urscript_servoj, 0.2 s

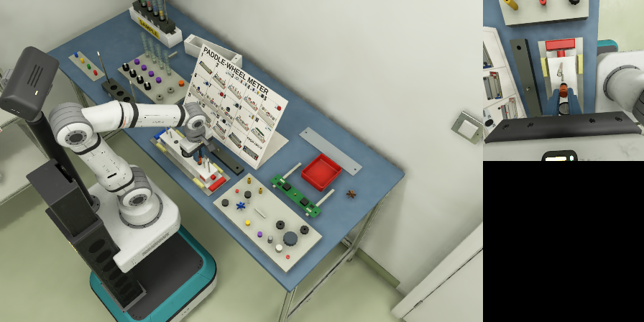R joints 17 -18 137 0 60 -106, 304 -73 72, 0 0 -100, -100 0 0, 15. Torso joints 352. Base. Camera -207 -819 1356, 39 40 -83, 72 -69 0
servoj([0.2894, -0.3136, 2.3974, -0.0035, 1.0539, -1.8584])
rq_move(221)
set_torso([0.352])
set_base([0.000, 0.000, 0.0000])

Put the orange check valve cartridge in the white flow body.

servoj([0.2894, -0.3073, 2.4078, -0.0035, 1.0374, -1.8583])
rq_move(230)
set_base([0.000, 0.000, -0.0004])
